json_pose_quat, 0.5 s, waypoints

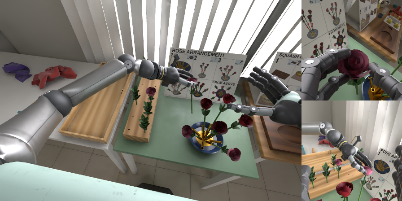R 461 -218 407, 54 84 -7, 84 -52 14, 126, tips 0 -75 145, 23 74 147, 0 74 147, -23 74 147. L 636 -79 250, 30 -85 -43, -84 -45 30, 44, tips 0 34 145, 23 -11 147, 0 -28 146, -23 -9 147. Base. Camera 127 12 738, 59 11 -80, 18 -98 0
{"right": {"position": [0.461, -0.218, 0.407], "rotation": [0.285, -0.615, -0.396, -0.619], "gripper": 0.126, "thumb": [0.000, -0.075, 0.145], "index": [0.023, 0.074, 0.147], "middle": [0.000, 0.074, 0.147], "ring": [-0.023, 0.074, 0.147]}, "left": {"position": [0.636, -0.079, 0.250], "rotation": [0.377, 0.763, -0.365, 0.378], "gripper": 0.044, "thumb": [0.000, 0.034, 0.145], "index": [0.023, -0.011, 0.147], "middle": [0.000, -0.028, 0.146], "ring": [-0.023, -0.009, 0.147]}, "base": [0.000, 0.000, 0.000]}

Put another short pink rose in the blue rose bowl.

{"right": {"rotation": [0.285, -0.615, -0.397, -0.619]}, "left": {"position": [0.608, -0.130, 0.236], "rotation": [0.437, 0.750, -0.363, 0.339], "gripper": 0.029, "thumb": [0.000, 0.028, 0.144], "index": [0.023, -0.006, 0.145], "middle": [0.000, -0.027, 0.146], "ring": [-0.023, -0.006, 0.146]}}
